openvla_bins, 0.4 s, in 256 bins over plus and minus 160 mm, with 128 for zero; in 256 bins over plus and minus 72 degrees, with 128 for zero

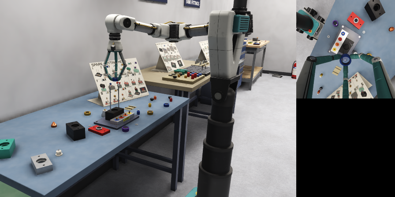R -177 -110 1412, -2 96 29, -87 -16 46, 30, tips 0 -22 198, 18 10 199, -19 11 199. Base. Camera 548, 3 -96 -29

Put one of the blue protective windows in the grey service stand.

125 188 144 128 128 128 23 128 128 128 128 128 128 128 128 128 128 128 128
